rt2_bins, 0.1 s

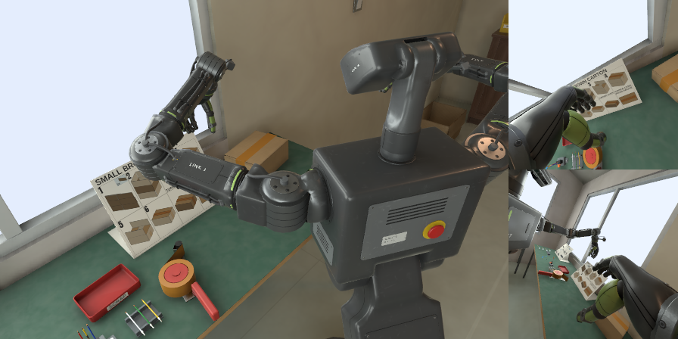R 456 -281 436, -19 64 -74, 10 77 63, 89, tips 15 -5 124, 21 99 126, 4 99 125, -13 99 122, -27 98 106. L 517 331 407, -10 -10 -99, -70 -70 14, 57, tips 15 -11 124, 21 -83 125, 4 -83 125, -13 -83 121, -27 -85 109. Base. Camera -479 373 942, 80 -15 -58, -23 -97 -6

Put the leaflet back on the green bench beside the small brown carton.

0 128 129 128 128 128 128 19 128 128 128 128 128 128 128 128 128 128 128 128 128 128 128 128 129 128 128 128 128 103 128 128 128 128 128 128 128 128 128 128 128 128 128 128 128 122 145 122
